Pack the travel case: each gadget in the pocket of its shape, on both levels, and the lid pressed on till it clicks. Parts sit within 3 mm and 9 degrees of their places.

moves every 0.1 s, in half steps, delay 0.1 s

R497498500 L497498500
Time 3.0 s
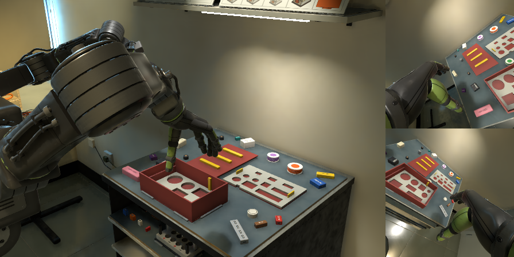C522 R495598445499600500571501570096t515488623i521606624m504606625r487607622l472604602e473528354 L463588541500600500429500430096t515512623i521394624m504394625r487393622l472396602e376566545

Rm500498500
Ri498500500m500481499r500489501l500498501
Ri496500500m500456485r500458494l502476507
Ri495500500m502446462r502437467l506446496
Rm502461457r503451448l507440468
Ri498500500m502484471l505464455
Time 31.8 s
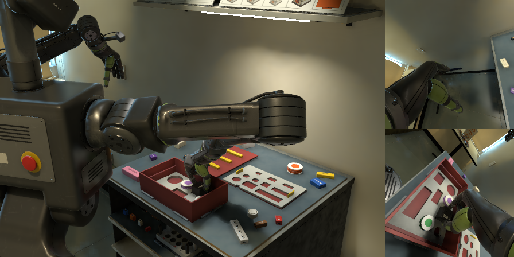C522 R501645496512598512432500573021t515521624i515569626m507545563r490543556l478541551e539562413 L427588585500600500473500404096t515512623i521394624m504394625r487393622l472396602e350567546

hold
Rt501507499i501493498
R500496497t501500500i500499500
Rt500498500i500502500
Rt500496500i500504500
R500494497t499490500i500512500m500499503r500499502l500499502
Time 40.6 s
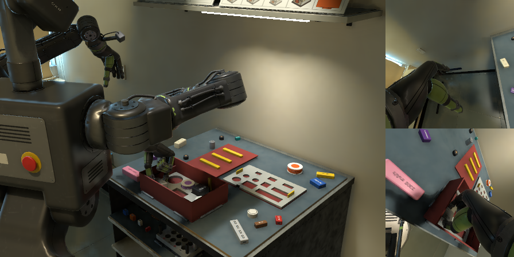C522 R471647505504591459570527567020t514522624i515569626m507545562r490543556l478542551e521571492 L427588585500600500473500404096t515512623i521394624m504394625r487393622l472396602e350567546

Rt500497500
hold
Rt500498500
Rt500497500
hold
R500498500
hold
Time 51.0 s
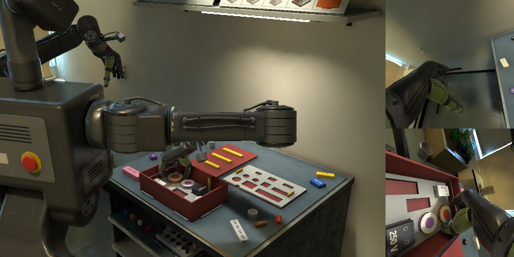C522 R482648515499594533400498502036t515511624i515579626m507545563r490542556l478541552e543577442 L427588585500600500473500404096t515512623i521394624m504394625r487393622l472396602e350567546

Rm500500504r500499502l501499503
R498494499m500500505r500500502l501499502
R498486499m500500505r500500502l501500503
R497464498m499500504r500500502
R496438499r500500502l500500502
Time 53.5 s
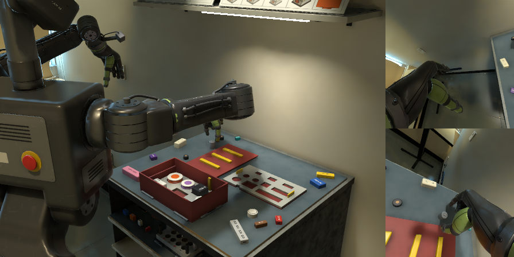C522 R515643579499600500452500588036t515512624i515581626m506544574r490540566l479539560e527577486 L427588585500600500473500404096t515512623i521394624m504394625r487393622l472396602e350567546

R499528504500500497500t500505500i500495500
R499526502t500504500i500494500
R498514499t500504500i500494500
Rt500504500i500494500
R497498498t500504500i500494500
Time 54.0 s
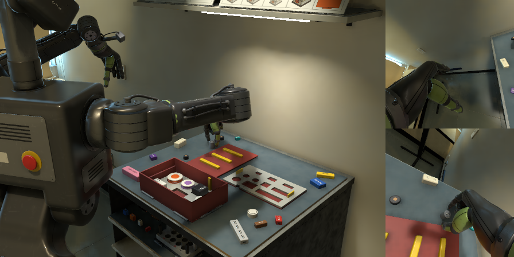C522 R515649580501600500452500588024t515519624i515573626m506544574r490540566l479539560e525580487 L427588585500600500473500404096t515512623i521394624m504394625r487393622l472396602e350567546

R497498498t500504500i500494500
Rt500504500i500494500
Rt500504500i500494500
Rt500504500i501493500
Rt500505500i501493500
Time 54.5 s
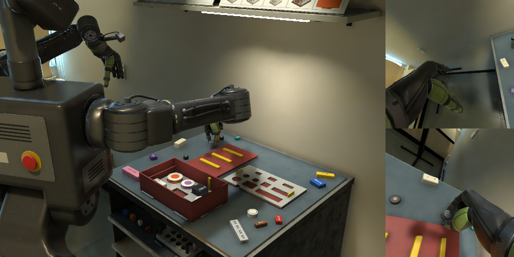C522 R515649580501600500452500588014t515525624i515564626m506544574r490540566l479539560e525580487 L427588585500600500473500404096t515512623i521394624m504394625r487393622l472396602e350567546

Rt500505500
Rt500503499i500495498m500500499
R498492496t501508498i502490496m500500497r500500498l500500498
R497470490500498500500t501513496i502486494r500500497l501500497
R497446475500492500500t501514496i502487495m500500497r500500497
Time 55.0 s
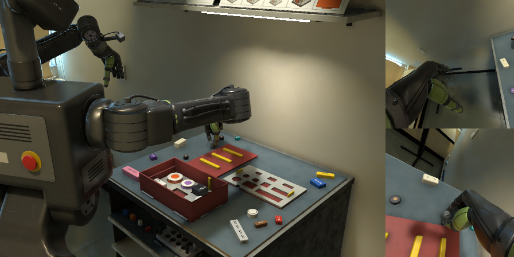C522 R515648580501600500452500588010t515526625i516559626m507544573r490540566l479539559e525580487 L427588585500600500473500404096t515512623i521394624m504394625r487393622l472396602e350567546

R494446434497478498500t501515496i502487496m500500497r500500497l501501497e537466453
R492460394495466496500m500500497r500500497e551470428
R491470373495458496500t501514497m500500497r500500497l500500498e549480412
R490472370495456496500m500500497r500500497l500500498e541482413
R489476369494456495500
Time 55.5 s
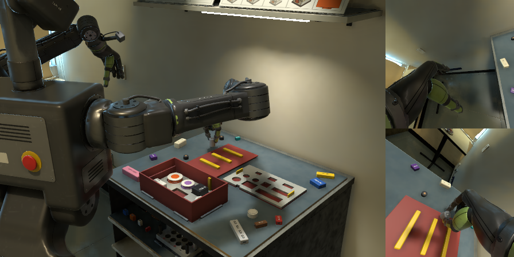C522 R514637560503600498434503575009t515528624i516559626m507544569r490540561l479540555e536572471 L427588585500600500473500404096t515512623i521394624m504394625r487393622l472396602e350567546

R489476369494456495500m500500497r500501497l500501498
R488474366494456495500
R488476366494456495500m500500497l500501498
R490476367495456496500
R490476367497456495500m500501498r499501499
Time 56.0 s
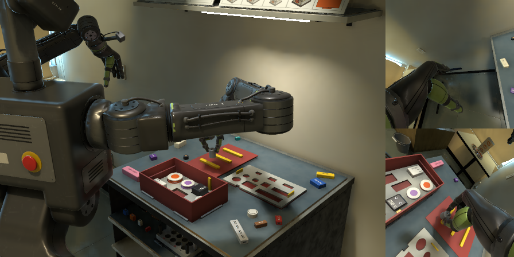C522 R512631525510599497410510543009t515528624i516559626m507544564r490541557l478541552e543571446 L427588585500600500473499404096t515512623i521394624m504394625r487393622l472396602e350567546

R489474369497456495500
R488482373495458493500
R491524401497468495500r500502499
R495566435497478498500
R498582468
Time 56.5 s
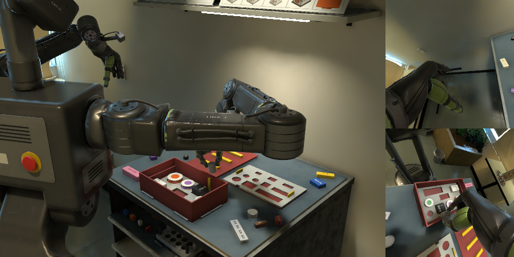C522 R510629493516599501402516508010t515528624i516559626m507545563r490542556l478542551e542573422 L427588585500600500473500404096t515512623i521394624m504394625r487393622l472396602e350567546

R497572490498496499500
R498542499
hold
hold
R497496498
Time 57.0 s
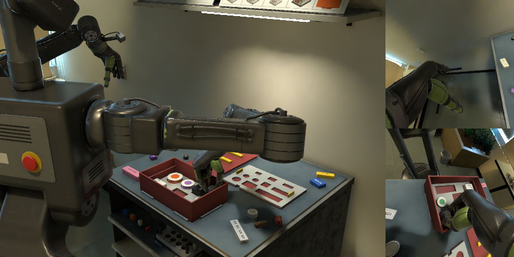C522 R510644489516599500401516502010t515528624i516559626m507545563r490543556l478542551e542575422 L427588585499600500473499404096t515512623i521394624m504394625r487393622l472396602e350567546

hold
R497498498
R497500498
R497502498
R497504498
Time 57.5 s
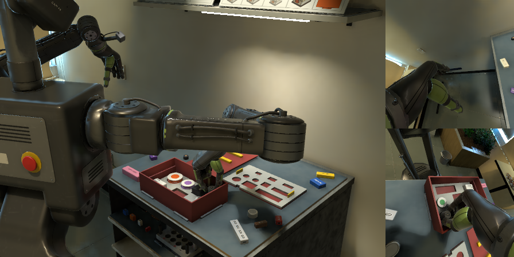C522 R510644489516599500401516502010t515528624i516559626m507545563r490543556l478542551e542575421 L427588585500600500473500404096t515512623i521394624m504394625r487393622l472396602e350567546

R496504499
R496504499
R496504499
R498506499
R498504499
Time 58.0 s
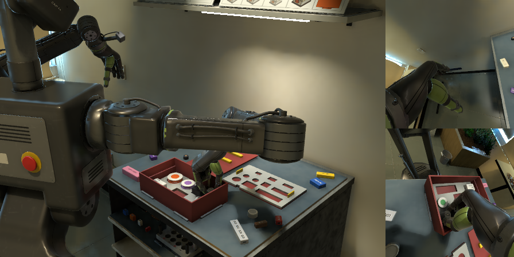C522 R509646489516599500401516502010t515528624i516559626m507545563r490543556l478542551e542575422 L427588585500600500473500404096t515512623i521394624m504394625r487393622l472396602e350567546

hold
hold
R498496499t502510498i502489497
R501496498t500503499i500496499
Rt500499500i500501500
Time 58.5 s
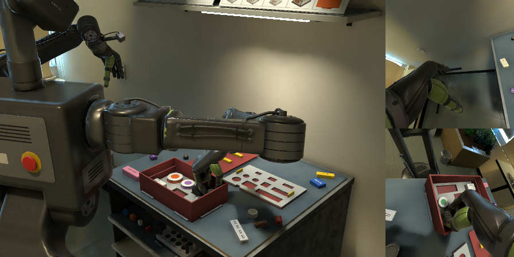C522 R509646489516599500401516502010t515527625i516559626m507545563r490543556l478542551e542575422 L427588585500600500473500404096t515512623i521394624m504394625r487393622l472396602e350567546

Rt500497500i500503500
Rt500495500i500505500
Ri499508499m500499505r500498504l500500503
Rt500499500i499506499m500499504l500499503
Rt500503500i500503500m500499507r500498507l501498506
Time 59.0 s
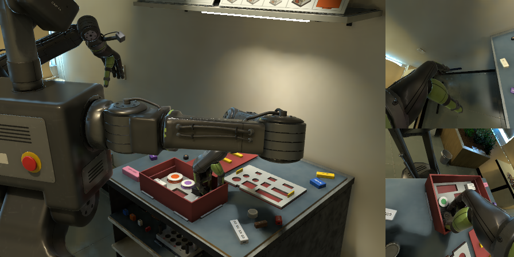C522 R510646489516599500401516502018t515522625i515567626m507544565r490542558l478541553e542575422 L427588585500600500473500404096t515512623i521394624m504394625r487393622l472396602e350567546

R498496499m499500504r500500504l500499503
R498494499t500503500i500499500m499501504r500500502l500500503
R498488499m500500502r500500502l500500502
R498476499m500500502
R496464499m500500502r500500502
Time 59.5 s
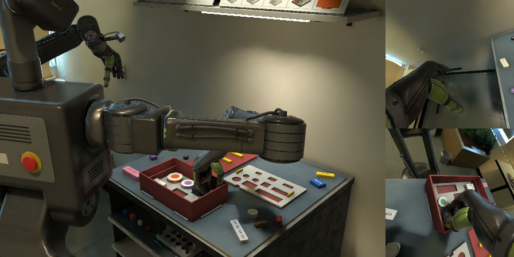C522 R510645489516599500401516502015t515526625i515568626m506544571r490541564l478540558e542575421 L427588585500600500473500404096t515512623i521394624m504394625r487393622l472396602e350567546

R496458499m500500502r500500502l501500501
R498458499m500500502
R498474499
R498490499m500500501l500499501
hold
